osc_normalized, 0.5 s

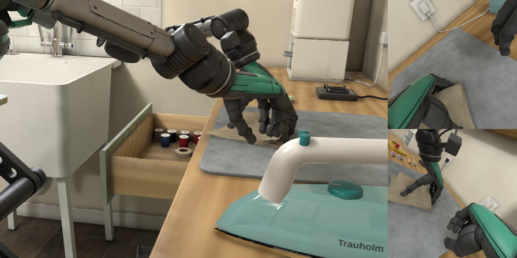R 620 -26 249, 27 24 -93, 69 62 36, 16, tips 15 31 125, 21 62 126, 4 63 125, -12 63 122, -27 65 109. L 625 132 205, -14 -7 -99, -99 7 14, 96, tips 15 10 124, 21 -104 125, 4 -104 125, -12 -105 122, -28 -101 104. Camera 607 -720 471, -13 94 -31, 99 15 3

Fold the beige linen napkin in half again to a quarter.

[0.000, 0.000, 0.000, 0.000, 0.000, 0.000, 0.66, 0.000, 0.000, 0.000, 0.000, 0.000, 0.000, 0.000, 0.000, 0.000, 0.000, 0.000, 0.000, 0.000, 0.000, 0.000, -0.033, 0.001, -0.009, 0.000, 0.000, 0.000, -1.00, 0.000, 0.000, 0.000, 0.000, 0.000, 0.000, 0.000, 0.000, 0.000, 0.000, -0.003, -0.007, 0.000, 0.000, 0.000]
